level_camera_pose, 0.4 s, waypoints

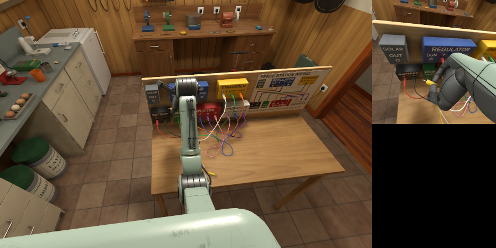R -54 567 595, -38 93 0, 39 16 91, 0, tips 23 42 129, 25 66 131, 8 54 76, -14 52 68. Base. Head 83 48. Camera 847, 0 74 67, 100 0 0
R486642399462593500539516591000t500500500i500500500m500500500r500500500 B500500500 E500500

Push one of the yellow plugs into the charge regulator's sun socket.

R490642403462592500542517589000t500506497i501495497m500500501
